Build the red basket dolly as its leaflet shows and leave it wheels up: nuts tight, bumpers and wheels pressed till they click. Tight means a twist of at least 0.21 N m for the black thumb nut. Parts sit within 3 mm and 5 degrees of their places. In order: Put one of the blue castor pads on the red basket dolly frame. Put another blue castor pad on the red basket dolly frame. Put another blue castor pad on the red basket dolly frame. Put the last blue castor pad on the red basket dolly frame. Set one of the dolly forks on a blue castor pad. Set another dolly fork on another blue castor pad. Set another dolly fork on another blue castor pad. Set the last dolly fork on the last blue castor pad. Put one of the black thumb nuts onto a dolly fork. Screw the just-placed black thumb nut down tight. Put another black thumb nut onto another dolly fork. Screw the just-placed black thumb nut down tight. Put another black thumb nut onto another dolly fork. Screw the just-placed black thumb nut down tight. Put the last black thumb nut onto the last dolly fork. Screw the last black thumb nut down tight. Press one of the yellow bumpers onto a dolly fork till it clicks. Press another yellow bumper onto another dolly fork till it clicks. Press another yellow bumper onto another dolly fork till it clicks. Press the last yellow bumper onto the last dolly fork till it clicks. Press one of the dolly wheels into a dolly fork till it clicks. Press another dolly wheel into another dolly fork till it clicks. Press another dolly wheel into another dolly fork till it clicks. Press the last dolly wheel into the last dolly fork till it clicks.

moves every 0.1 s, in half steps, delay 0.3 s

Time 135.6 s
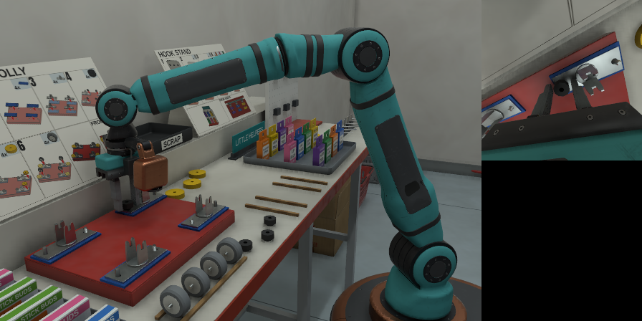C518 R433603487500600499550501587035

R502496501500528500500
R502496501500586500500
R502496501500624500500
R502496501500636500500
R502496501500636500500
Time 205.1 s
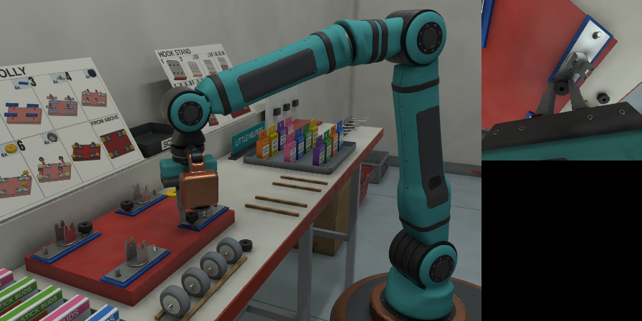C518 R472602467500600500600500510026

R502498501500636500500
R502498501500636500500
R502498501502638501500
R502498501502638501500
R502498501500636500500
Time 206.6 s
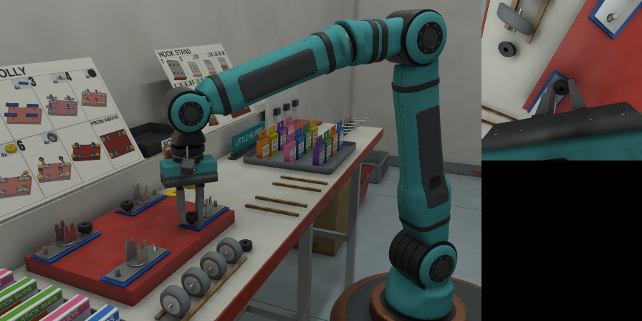C518 R472602467500600500401500487026

R502498501500628500500
R502498501500590500500
R502498501500546500500
hold
hold
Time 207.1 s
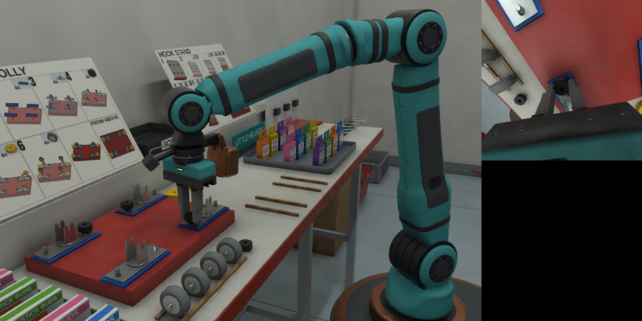C518 R472602467500600500436500577026

hold
R502498501500456500515
R502498501500410500510
R502498501500374500500
R504496502500366500500
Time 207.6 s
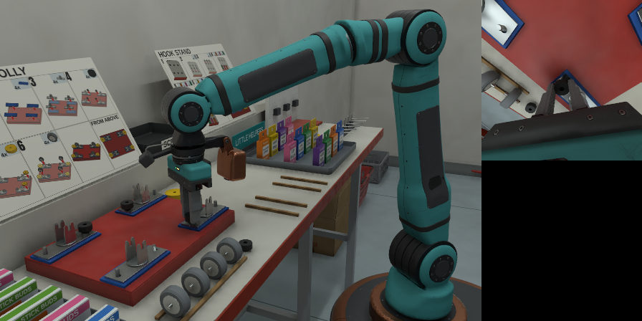C518 R472602467500600500445500584026

R504496502500364500500
R504496502500364500500
R502496501500362500500
R502498501500362500500
R502498501500362500500
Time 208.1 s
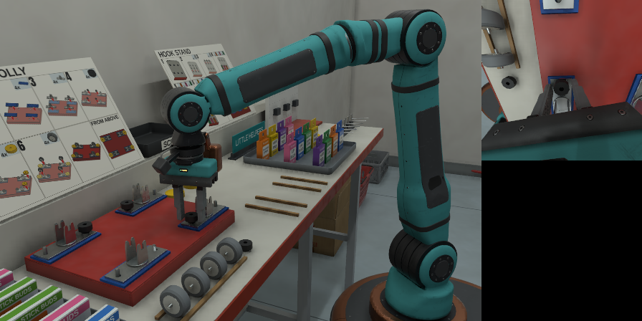C518 R472602467500600500400500497036

R503498499500364500500
R503496499499364502500
R504496502499364502500
R504496502497364501500
R504498502500364500500
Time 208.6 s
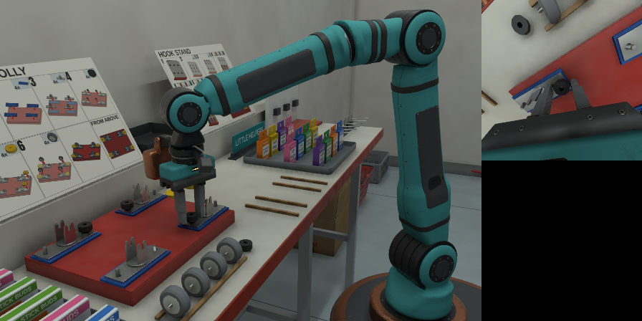C518 R472602467501600501452501412036

R502498501500364500500
R502498501500362500500
R502496501498362499500
R502496501498362499500
R502496501498364499500
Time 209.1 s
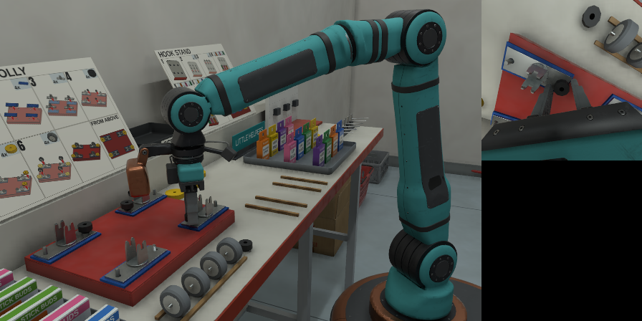C518 R472602467500600501542501409036

R502496501500364500500
R502498501500364500500
R502498501500364500500
R502498501500364500500
R502496501500364500500
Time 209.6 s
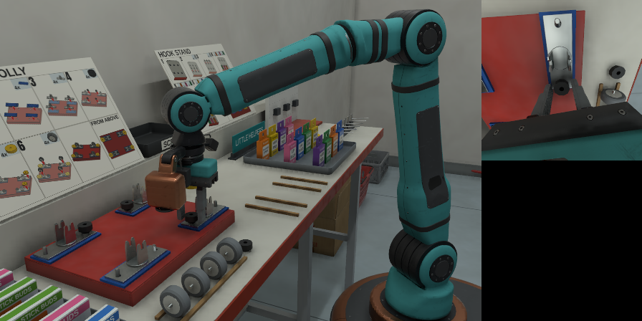C518 R472602467500600500599500490036

R502496501500362500500
R502496501500362500500
R502498501501362498500
R504498502501370498500
R504498502501408498500
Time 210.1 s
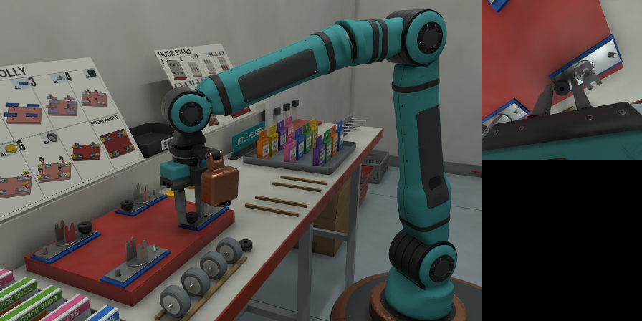C518 R472602467500600500559500580036

R502496501500458500481
R502496501500530500500
R502498501500586500500
R502498501500624500500
R502498501500636500500
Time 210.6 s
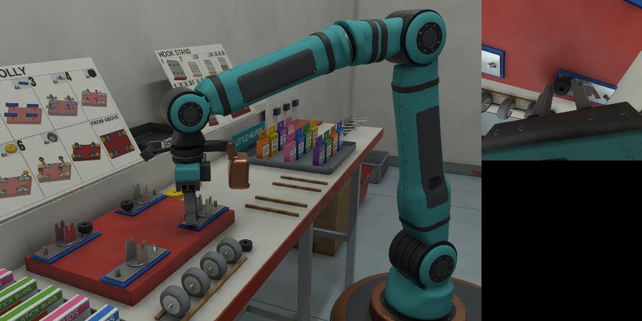C518 R472602467500600500493500600028

R502498501500638500500
R502498501502636501500
R502498501502636501500
R502498501502636501500
R502498501500638500500
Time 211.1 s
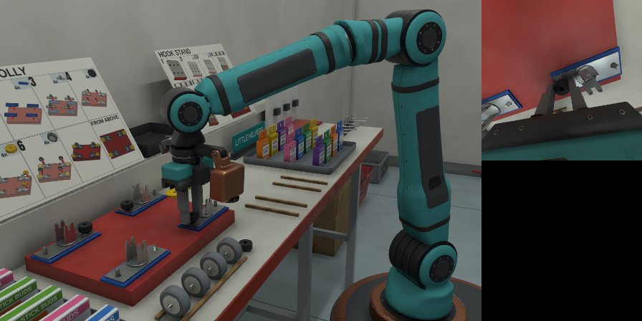C518 R472602467500600500581500558027

R502498501500638500500
R502498501500636500500
R502498501500636500500
R502498501502636501500
R502498501502638501500
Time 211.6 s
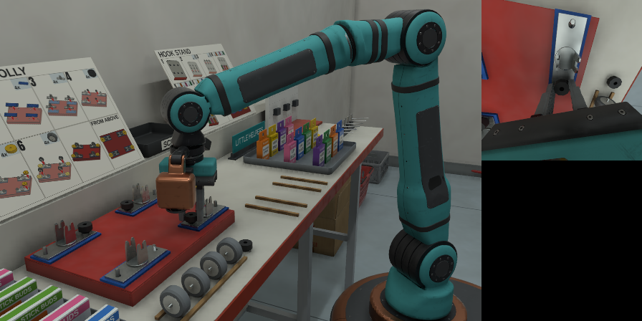C518 R472602467500600500595500469027

R502498501500638500500
R502498501500638500500
R502498501502636501500
R502498501502636501500
R502498501502636501500
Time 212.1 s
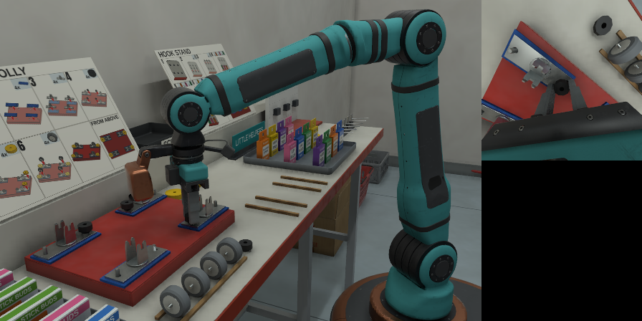C518 R472602467500600500522500402027

R502498501502636501500
R502498501502638501500
R502498501500638500500
R502498501500638500500
R502498501500636500500
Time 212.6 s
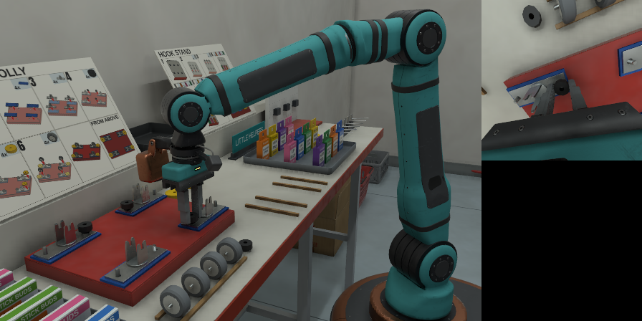C518 R472603467500600500421500439027

R502498501500636500500
R502498501500636500500
R502498501500636500500
R502498501500630500500
R502498501500592500500
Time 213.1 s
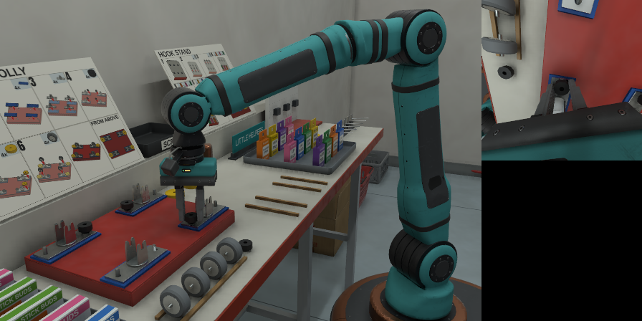C518 R472603467500600500404500527027

hold
hold
R502498501500502500500
hold
hold
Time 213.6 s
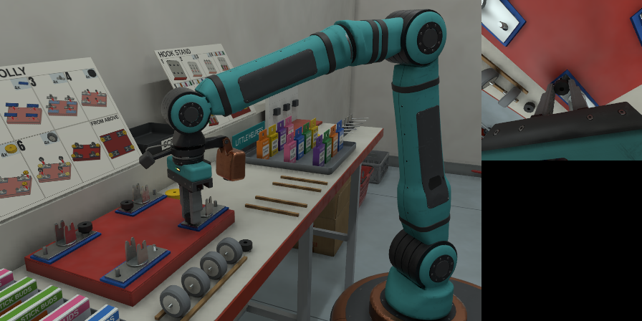C518 R472603467500600500445500583027

R502498501500456500515
R502498501500410500508
R502498501500374500500
R504496502500366500500
R504496502500364500500
R502496501500362500500
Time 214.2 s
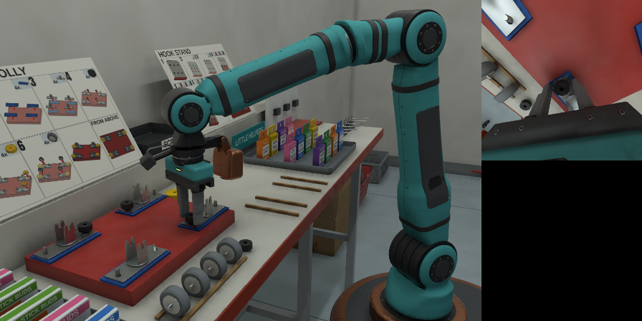C518 R472603467500600500422500563035

R502498501500362500500
R502498501500362500500
R504498500500364500500
R503496499499364502500
R502496501499364502500
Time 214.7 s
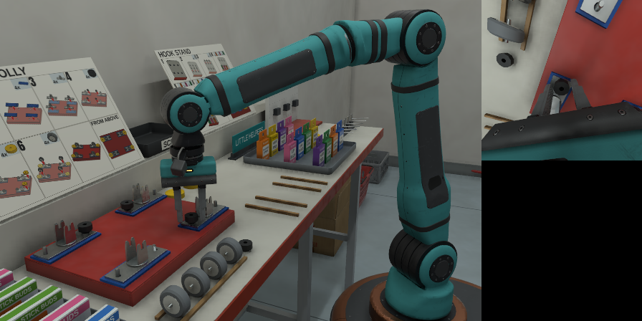C518 R472603467501600500411501455035

R502496501499364502500
R504498502500364500500
R502498501500362500500
R502496501500362500500
R502496501498362499500
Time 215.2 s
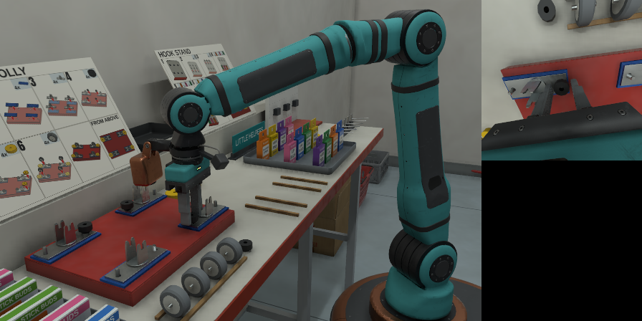C518 R472603467500600500482500402035

R504496502498364499500
R502498501498364499500
R502498501500364500500
R502498501500364500500
R502496501500364500500
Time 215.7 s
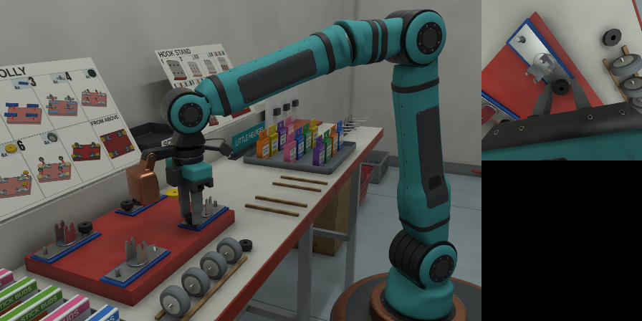C518 R472603467500600500576500435035

R502496501498364499500
R502496501498362499500
R502498501500362500500
R504498502500364500500
R504498502500364500500
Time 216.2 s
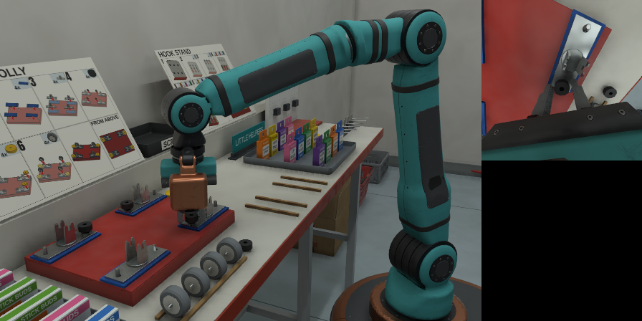C518 R472603467500600500595500531035

R502496501500364500500
R502496501500370500500
R502496501500406500500
R502498501500456500482
R502498501502528501500
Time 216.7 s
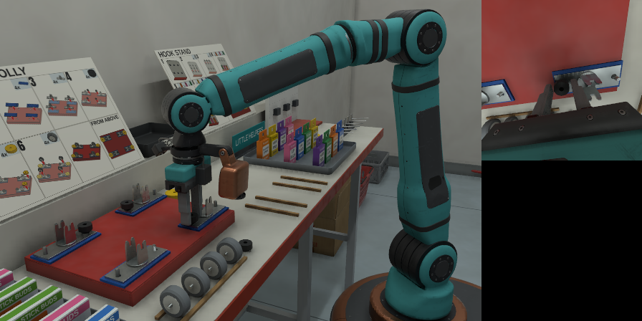C518 R472603467500600499512501599035

R502498501502588501500
R502498501502624501500
R502498501500636500500
R502498501500638500500
R502498501500636500500
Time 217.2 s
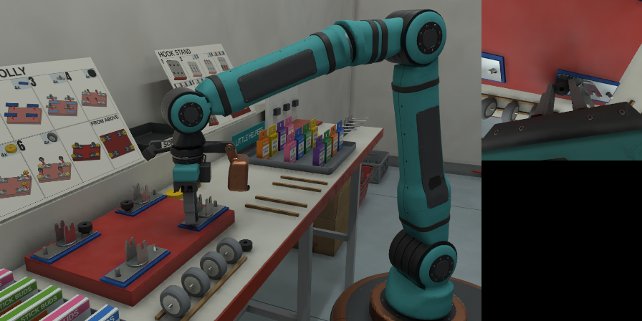C518 R472603467500600500521500598027

R502498501500636500500
R502498501500636500500
R502498501500638500500
R502498501500638500500
R502498501500638500500
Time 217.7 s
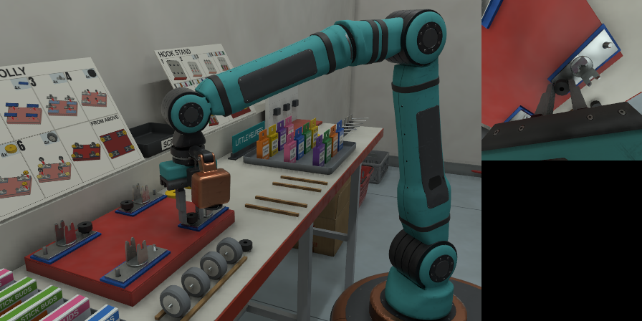C518 R472603467500600500598500522027

R502498501500636500500
R502498501500636500500
R502498501500636500500
R502498501500638500500
R502498501500638500500
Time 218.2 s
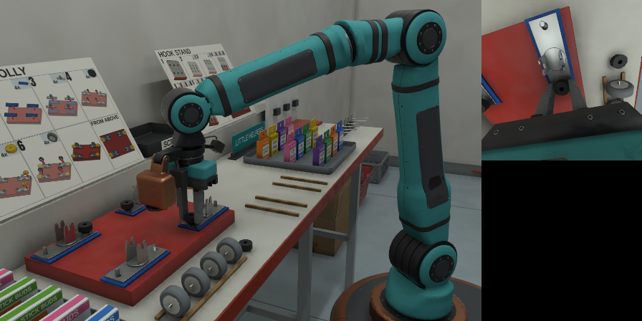C518 R472603467500600500576500434027

R502498501500636500500
R502498501500636500500
R502498501500636500500
R502498501500638500500
R502498501500638500500
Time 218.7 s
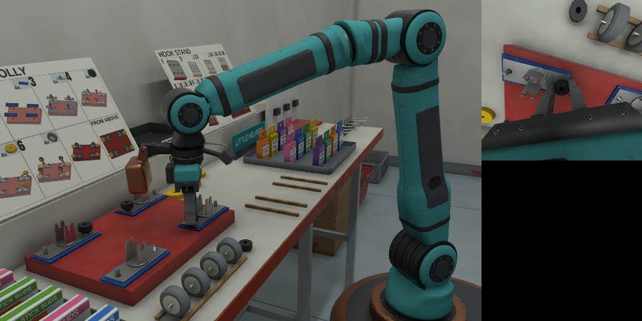C518 R472603467500600500482500402027

R502498501500636500500
R502498501500636500500
R502498501500636500500
R502498501500638500500
R502498501500638500500
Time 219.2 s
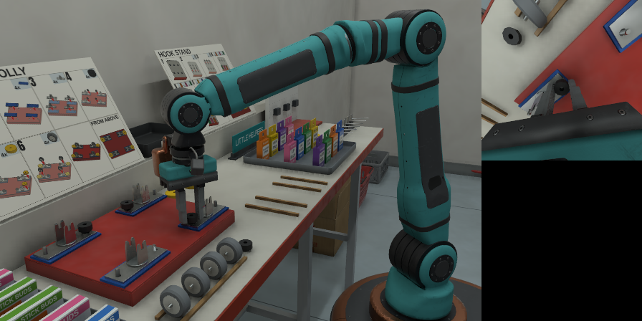C518 R472603467500600500406500465027

R502498501500638500500
R502498501500628500500
R502498501500590500500
R502498501500546500500
hold
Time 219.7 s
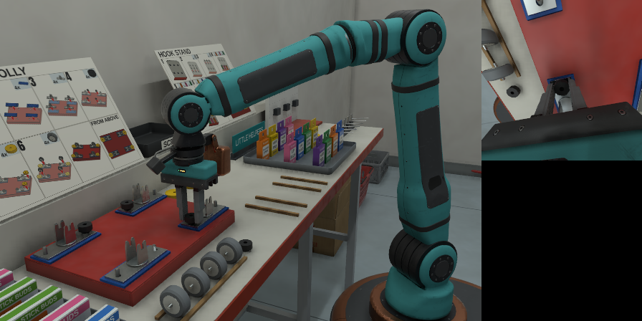C518 R472603467500600500422500563027

hold
hold
R502498501500458500515
R502498501500414500508
R502498501500380500500
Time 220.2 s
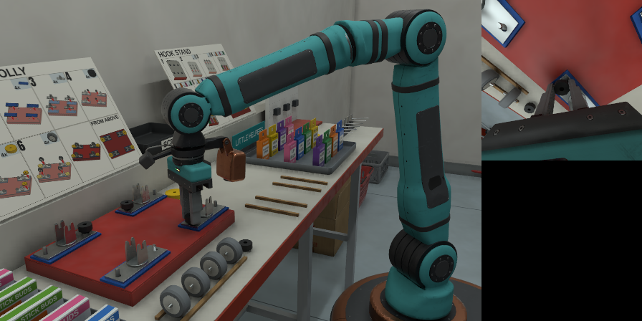C518 R472603467500600500444500583027

R504496502500372500500
R504496502500370500500
R502496501502370501500
R502498501500370500500
R503498499499370502500
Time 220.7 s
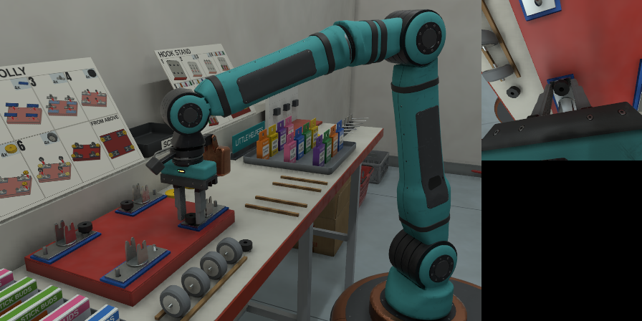C518 R472603467501600500402501519035

R504498502499370502500
R504496502499368502500
R502496501500368500500
R502496501500370500500
R502498501500370500500
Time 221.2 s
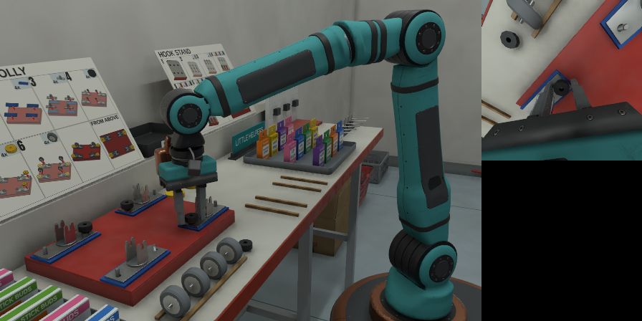C518 R472603467500600500423500436035

R502498501499370502500
R502498501498370499500
R502496501498370499500
R502496501500370500500
R502496501499370502500
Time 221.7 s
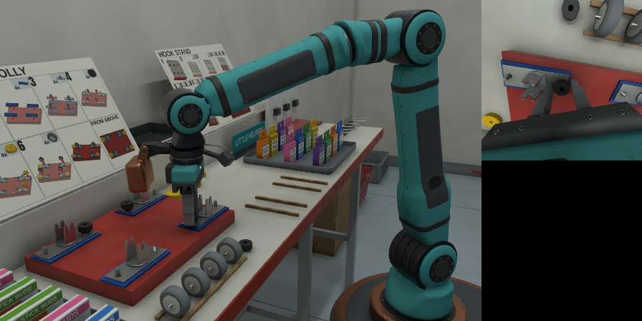C518 R472603467500600501512501401035

R504498502500370500500
R504498502498370499500
R502498501498370499500
R502496501498376499500
R502496501500410500500
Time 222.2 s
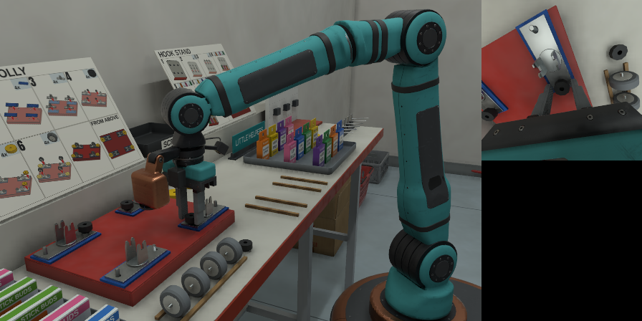C518 R472603467500600501593500464035

R502496501500458500482
R502498501500528500500
R502498501500582500500
R502498501500618500500
R502498501500628500500
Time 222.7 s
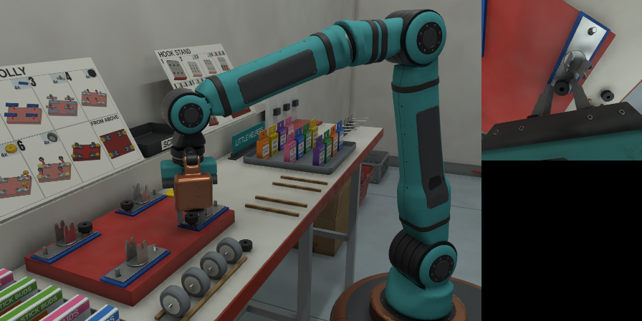C518 R472603467500600500599500517026

R502498501500632500500
R502498501500632500500
R502498501500632500500
R502498501500630500500
R502498501500630500500
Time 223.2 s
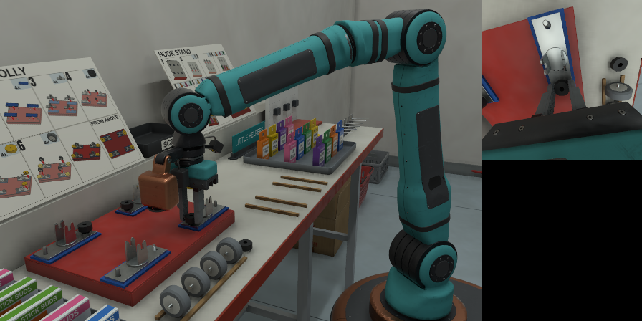C518 R472603467500600500579500438026

R502498501500630500500
R502498501500630500500
R502498501500630500500
R502498501500630500500
R502498501500630500500
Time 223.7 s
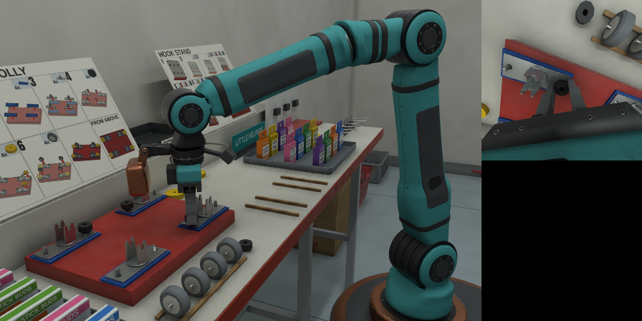C518 R472603467500600500482500402026

R502498501500630500500
R502498501500632500500
R502498501500632500500
R502498501500630500500
R502498501500630500500
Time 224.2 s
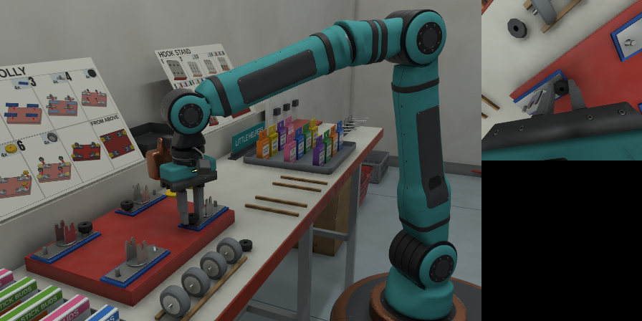C518 R472603467500600500408500461026

R502498501500630500500
R502498501500632500500
R502498501500624500500
R502498501500590500500
R502498501500542500515
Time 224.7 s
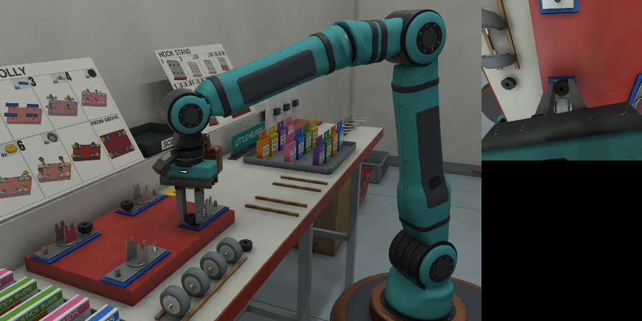C518 R472603467500600500411500546026

R504498502500478500510
R504498502500426500500
R504498502500392500500
R502496501500378500500
R502496501500376500500
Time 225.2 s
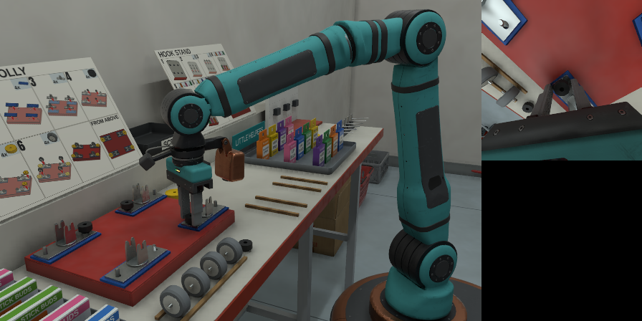C518 R472603467500600500428500570036

R502496501500376500500
R502498501500376500500
R502498501500376500500
R502498501500376500500
R504496502499382502500
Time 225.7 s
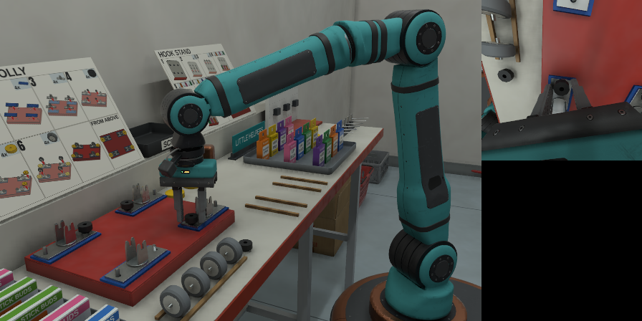C518 R472603467501600500400501494036

R504496502499416502500
R504496502499460502481
R502498501500518500500
R502498501500558500500
R502498501500568500500
